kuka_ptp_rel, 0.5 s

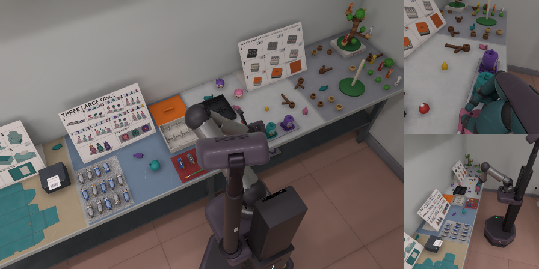R joints -17 56 -49 123 -5 -19 105, 472 -262 105, 53 -4 -85, -7 -100 0, 0, tips 15 35 124, 16 55 125, 7 44 66, -10 42 58, -22 41 53. Torso joints 680. Base. Camera -399 366 1526, 54 -22 -81, -43 -90 -5

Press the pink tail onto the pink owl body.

PTP_REL {A1 -0.15, A2 0.12, A3 -0.05, A4 -0.02, A5 -0.02, A6 0.02, A7 0.20}
SET_thumb({thumb_x -0.8, thumb_y -1.9, thumb_z 0.8})
SET_index({index_x -0.8, index_y 1.3, index_z 0.9})
SET_middle({middle_x 0.1, middle_y 0.1, middle_z 2.3})
SET_ring({ring_x 0.4, ring_y -0.8, ring_z 0.9})
SET_little({little_x 0.7, little_y -1.1, little_z 1.0})
